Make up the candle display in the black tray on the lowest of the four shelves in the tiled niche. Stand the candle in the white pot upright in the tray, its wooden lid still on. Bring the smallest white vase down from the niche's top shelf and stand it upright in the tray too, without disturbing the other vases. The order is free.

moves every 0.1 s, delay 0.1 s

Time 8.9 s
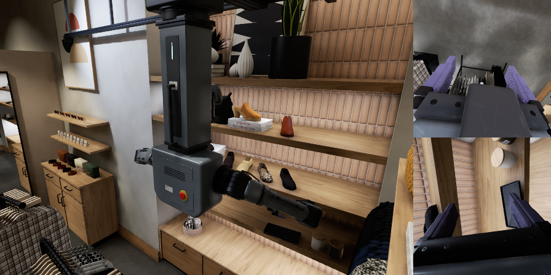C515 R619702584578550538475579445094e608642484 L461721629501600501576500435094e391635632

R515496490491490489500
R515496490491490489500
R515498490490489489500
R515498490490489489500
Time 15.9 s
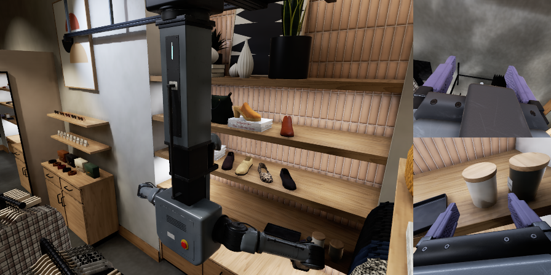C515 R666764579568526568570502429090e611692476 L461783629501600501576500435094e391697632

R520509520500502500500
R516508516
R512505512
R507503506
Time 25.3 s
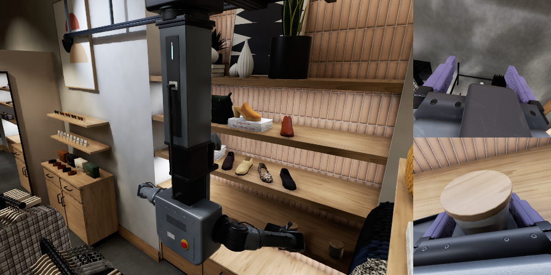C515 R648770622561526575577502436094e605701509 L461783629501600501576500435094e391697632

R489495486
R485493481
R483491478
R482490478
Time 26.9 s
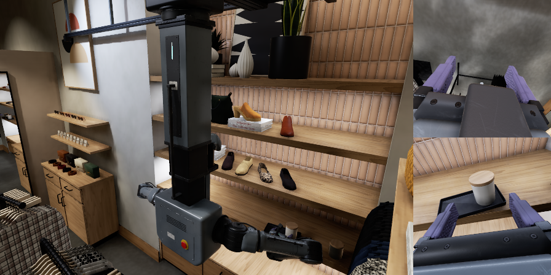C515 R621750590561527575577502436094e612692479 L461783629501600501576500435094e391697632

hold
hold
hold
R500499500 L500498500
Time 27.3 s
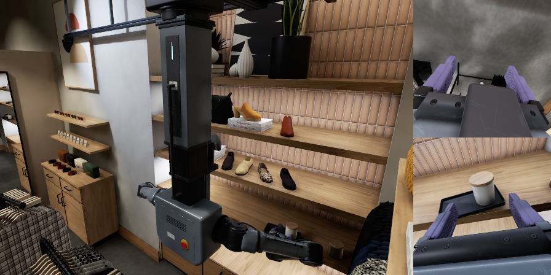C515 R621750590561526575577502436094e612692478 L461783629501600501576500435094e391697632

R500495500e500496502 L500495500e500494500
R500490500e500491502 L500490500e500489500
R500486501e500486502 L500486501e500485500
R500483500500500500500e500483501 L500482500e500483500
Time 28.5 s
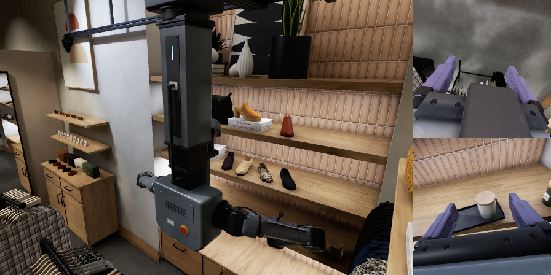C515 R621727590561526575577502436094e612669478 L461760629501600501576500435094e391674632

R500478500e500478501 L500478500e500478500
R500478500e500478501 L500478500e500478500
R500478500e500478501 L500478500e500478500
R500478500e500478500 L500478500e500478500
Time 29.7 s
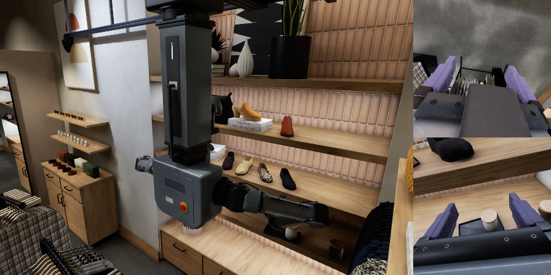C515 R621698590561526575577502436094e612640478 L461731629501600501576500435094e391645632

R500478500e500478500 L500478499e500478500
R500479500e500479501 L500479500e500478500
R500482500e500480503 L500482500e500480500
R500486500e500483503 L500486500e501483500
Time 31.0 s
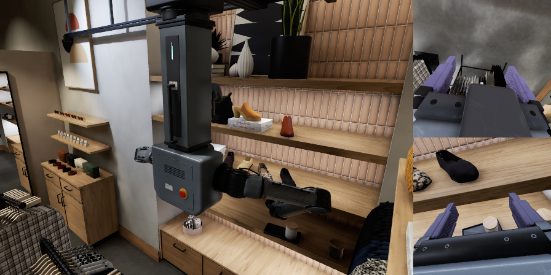C515 R621685590561526575577502436094e611627479 L461718630501600501576500435094e390632633

R498500501 B500520500
B500527500
B500535500
B500542501
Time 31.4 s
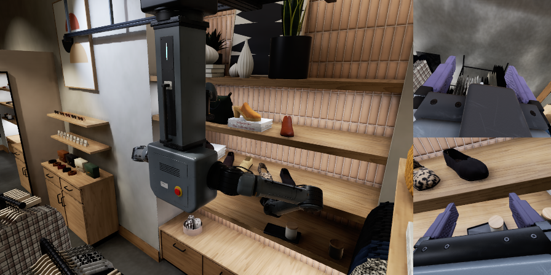C515 R612685597561526575577502436094e602627486 L452718637501600501576500435094e382632640

B500547501
B500552500
B500558500
B500562501
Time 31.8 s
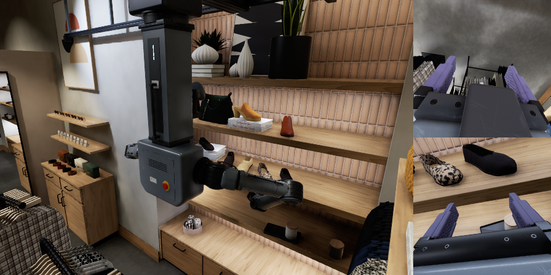C515 R594685612561526575577502436094e585627501 L434718652501600501576500435094e364632655

B500565501
B500567500
B500569500
B500570501
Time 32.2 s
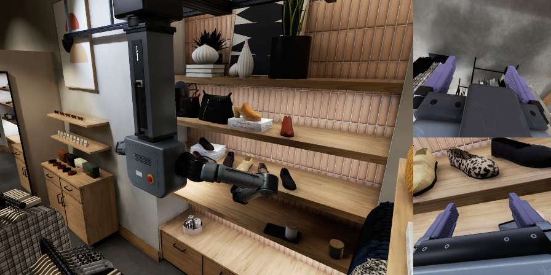C515 R571685632561526575577502436094e562627521 L411718671501600501577500436094e341632674

B500570501
B500569501
B500568500
B500564500
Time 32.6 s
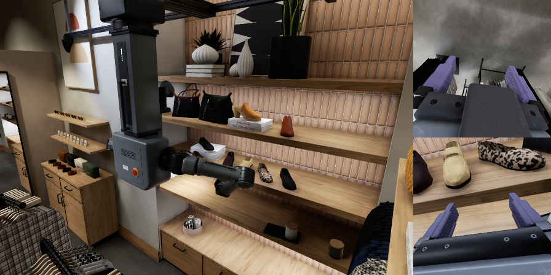C515 R548685652561526575577502437094e539627541 L387718691501600501577500436094e317632693

B500561500
B500556501
B500551501
B500546500
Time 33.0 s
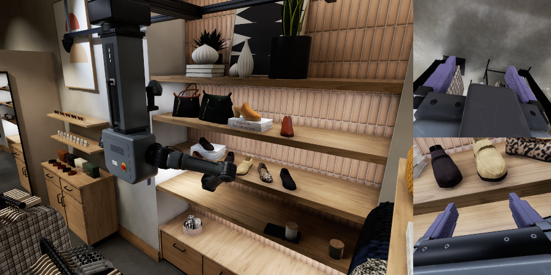C515 R528685669561526575577502437094e519627557 L368718707501600501577500436094e298632709

B500540500
B500533500
B500525500
B500517500
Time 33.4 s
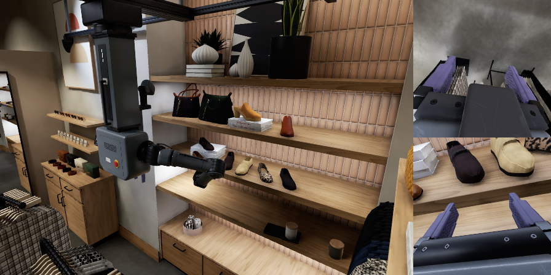C515 R516685678561526575577502437094e508627567 L356718717501600501577500436094e286632719

B500510501
hold
hold
hold
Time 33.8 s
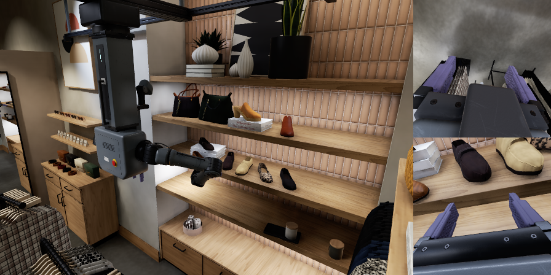C515 R515685680561526575578502437094e506627569 L354718718501600501577500436094e284632720

hold
hold
R500488499
R499474499
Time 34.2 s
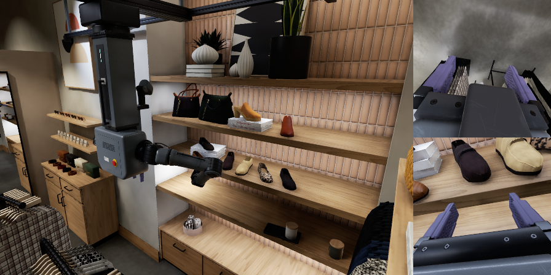C515 R514683680560526575578502437094e506626568 L354718718501600501577500436094e284632720

R500460500501500499500
R499451501
R499447500501500499500
R499447499e499477479
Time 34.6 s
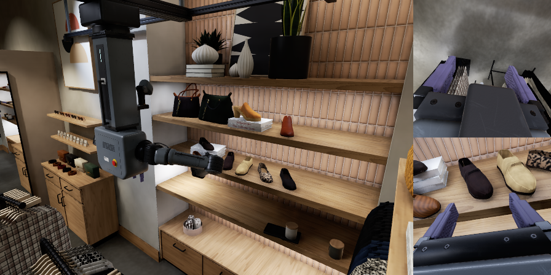C515 R514663680561524576578502437094e506619559 L354718718501600501577500436094e284632720

R498448500501500500500e500478482
R499448501502500499500e497481485
R499449500
R499448500
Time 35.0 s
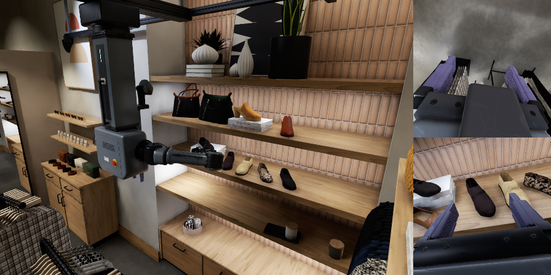C515 R513640680561522576578502437094e506610553 L354718718501600501577500436094e284632720

R499448499500500499500
R499449498
R498449499501500500500e503475515
R498448500501501500500
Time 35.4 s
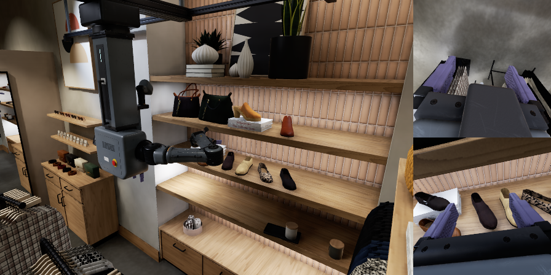C515 R513616680561520577578503437094e506601556 L354718718501600501577500436094e284632720

R498447502500501499500
R499447503500501499500
R500447502
R500446501501500499500e495474510
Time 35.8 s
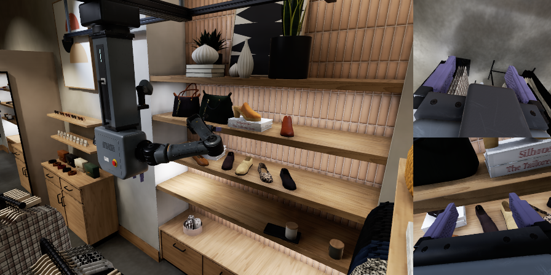C515 R512592680562518576577502437094e505590564 L354718718501600501577500436094e284632720

R500447502e494474509
R500448502501500499500e493475510
R499448501e489470505
R499446499501500499500e485464499
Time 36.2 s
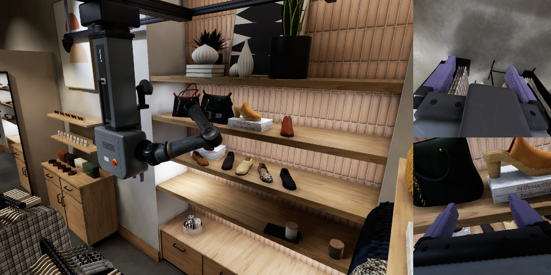C515 R512569681562516577578502437094e502578566 L354718718501600501577500436094e284632720

R499446499e485466500
R499447500501500499500e484468501
R500448499e484473502
R501448498502500499500e485476505
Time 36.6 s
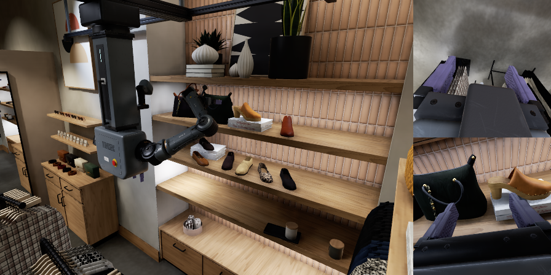C515 R512545680562515577577502437094e495564567 L354718718501600501577500436094e284632720

R500448499e482474504
R499448500501500499500e480473505
R498448499501501499500e481476509
R497448500502501499500e481477512
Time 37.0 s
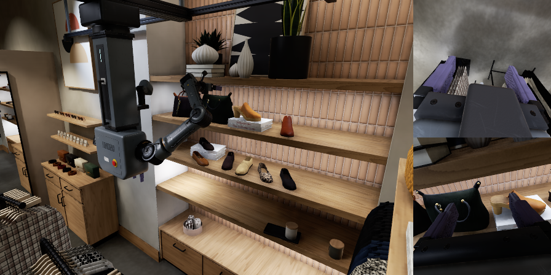C515 R511522680563513577577502437094e487553570 L354718718501600501577500436094e284632720

R497448500502500499500
R498448500501500499500
R498447500501500498500
R497449500
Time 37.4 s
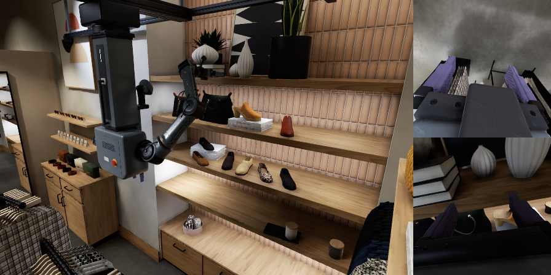C515 R510499680563511577577502437094e476543577 L354718718501600501577500436094e284632720

R498458499502501499500
R498470499
R499484499
hold
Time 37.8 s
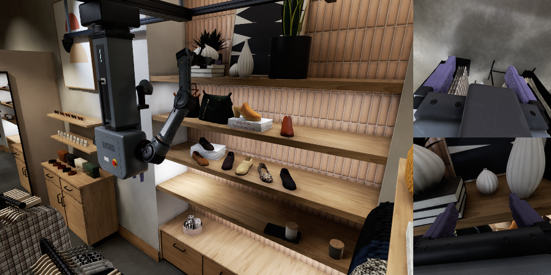C515 R509485680563509577577502436094e466536583 L354718718501600501577500436094e284632720

hold
hold
B504500500
B514500500
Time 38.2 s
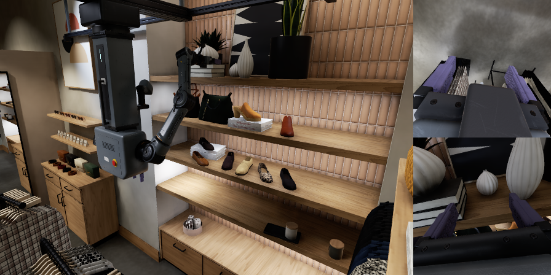C515 R510485680563509577577502436094e467537583 L354718718501600501577500436094e284632721

B529500500
B542500499
B552501499
B557501500
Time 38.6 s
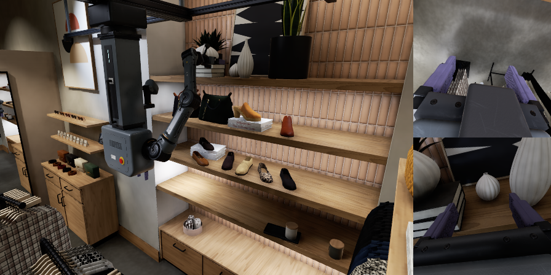C515 R521485693564509577577502436094e477537596 L365718731501600501577500436094e295632734

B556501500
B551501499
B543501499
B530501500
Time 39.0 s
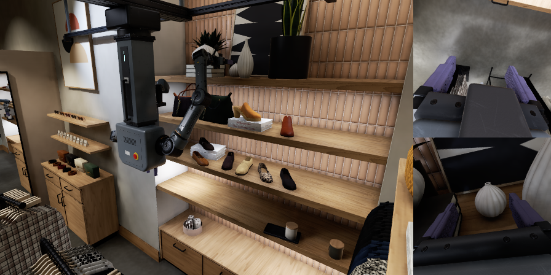C515 R535485711564509577577502436094e492537614 L380718750501600501577500436094e310632752

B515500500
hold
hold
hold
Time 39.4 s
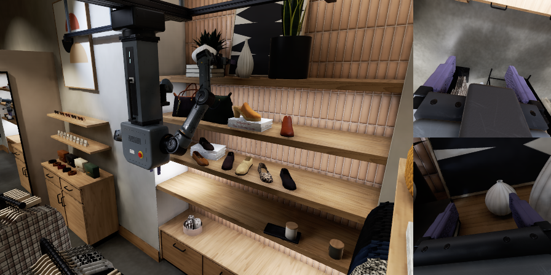C515 R537485714564509577577502436094e494537617 L382718752501600500577500436094e312632755

hold
hold
R503498502500501500500
R506497504501502499500
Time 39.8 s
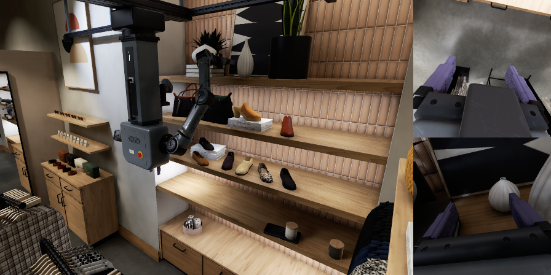C515 R538485714564509576576502435094e493536617 L382718752501600501577500436094e312632755

R509495506501503499500
R513494508501505499500
R513493509502505498500
R513493508502505498500
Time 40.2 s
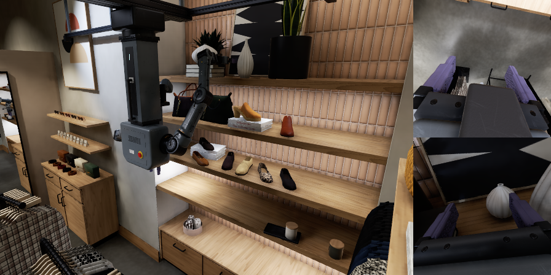C515 R543483717569506572572502431094e490536623 L382718752501600501577500436094e312632755

R513493508502505498500
R512492508502505498500
R511493506501504499500
R507495505501503499500
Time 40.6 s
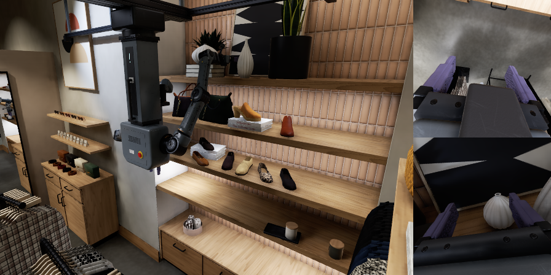C515 R548479720574503568568502426094e485535631 L382718752501600501577500436094e312632755

R504498503
hold
hold
hold
hold
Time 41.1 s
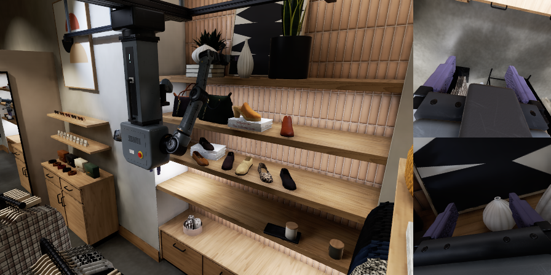C515 R549479721575502567566502425094e484535632 L382718752501600501577500436094e312632755

R501500498
R501500495 B501502502
R502499492 B503504503
R503500490500501500500 B504505504
R504500488 B505505504
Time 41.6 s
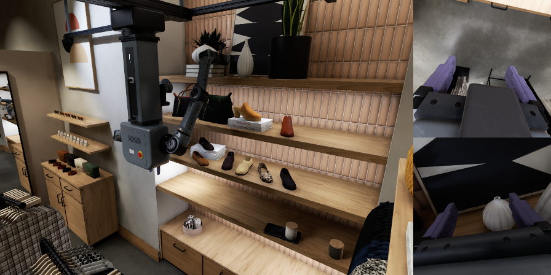C515 R549479721574502567567502426094e486535632 L381718754501600501577500436094e311632756

R505500485500501500500 B506507505
R505500482500501500500 B507508507
R505500480500502500500 B508509508
R506499479500502500500 B508510508
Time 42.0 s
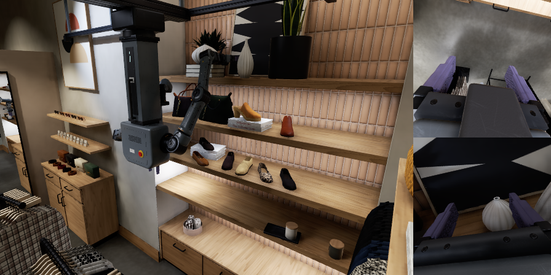C515 R549479721575502567567502425094e489535631 L378718757501600501578500438094e308632758

R507500478 B509511508
R507500476500502500500 B510511509
R508500474 B510511510
R508501474500502500500 B510512510
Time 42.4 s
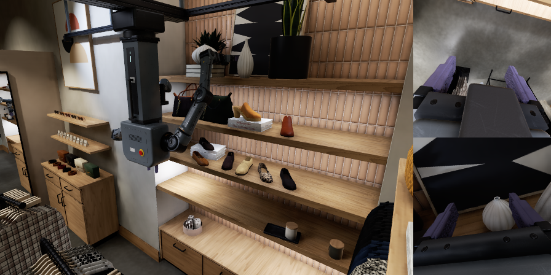C515 R549478721575501566566502425094e493536632 L374718763501600501580500440094e304632762

R508500473500502500500 B510512510
R507499474500502500500 B510512510
R508500474500502501500 B510512510
R508500475500502501500 B510512509
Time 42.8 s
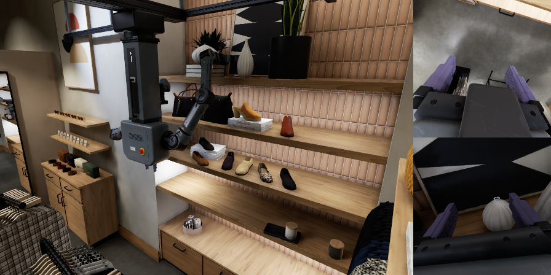C515 R549479721575502567567502425094e495537634 L369718769501600501582500442094e298632766

R508500475500502500500 B510512509
R507500477499502500500 B510511509
R507501478499502500500 B509510509
R506500480 B508509508
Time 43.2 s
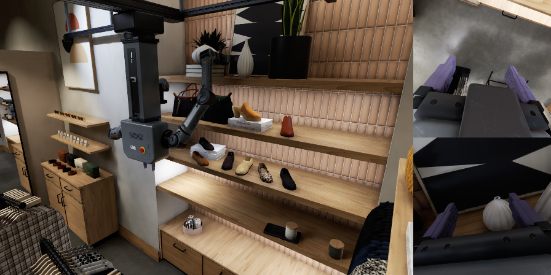C515 R549479721575502567567502425094e496539638 L364718775501600501583500445094e294632770

R506500481500501500500 B507508507
R505500484500502500500 B507508506
R505500486 B506507505
R503500489 B504505504
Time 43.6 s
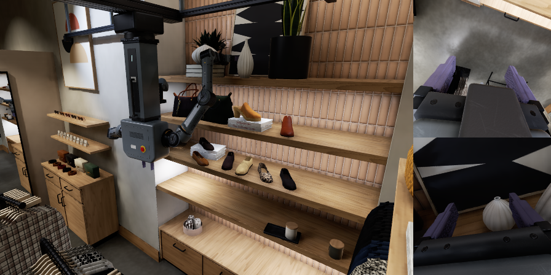C515 R549479721575502566566502425094e497540640 L361718779501600501584500446094e291632772

R502500492 B503503503
R502500495 B502502502
hold
R500500499
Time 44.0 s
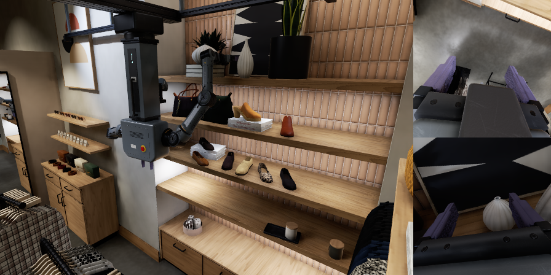C515 R549479721574502567567502426094e497540640 L359718781501600501585500447094e290632773

hold
hold
hold
R501500501500501500500
R503500501500502500500
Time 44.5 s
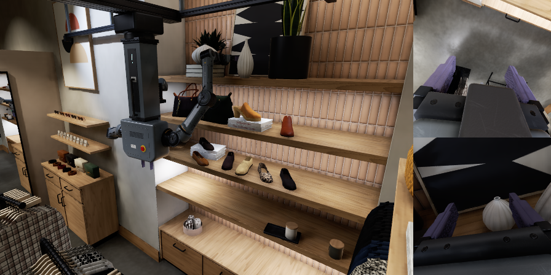C515 R549479721574502567567502426094e497540640 L359718780500600501585500447094e290632773

R505500502500503500500
R506501502500503501500
R506501502500503501500
R506500502499503500500
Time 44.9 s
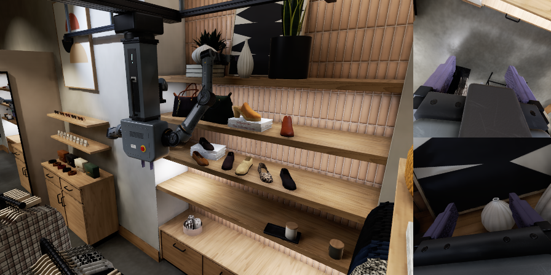C515 R551479721577503564564502423094e496539642 L359718780500600501585500447094e290632773

R505500502499503500500
R505501502500503501500
R505501502500503501500
R505500502500504500500
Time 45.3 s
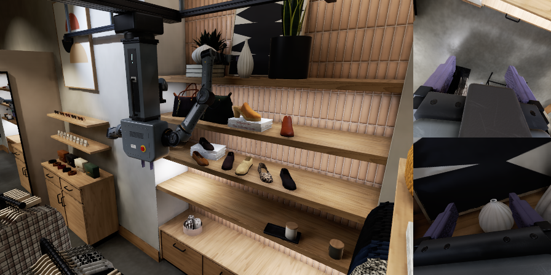C515 R554479722580504560560502420094e494538645 L359718780500600501585500447094e290632773

R505500501500504500500
R506501502500503500500
R506501502500503501500
R505501502499503501500
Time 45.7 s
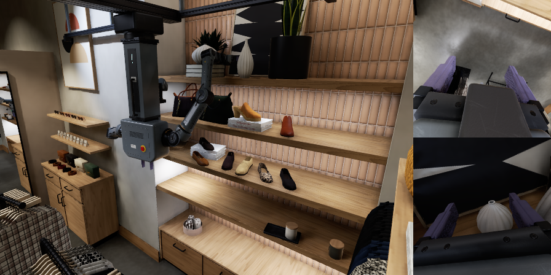C515 R556480723583504556556502417094e493537648 L359718780500600501585500447094e290632773

R505500502499503500500
R506501502500503500500
R505501502500503500500
R505501502500504501500
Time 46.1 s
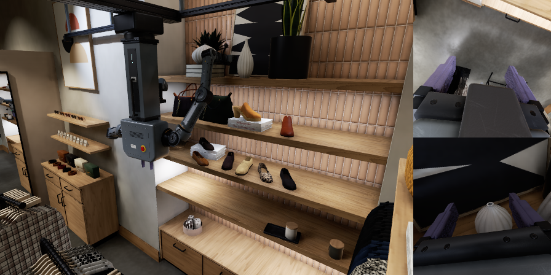C515 R559480724585505552552502415094e492537650 L359718780500600501585500447094e290632773

R505501502500503501500
R505502502500503500500
R505502501499503500500
R505502502499502501500
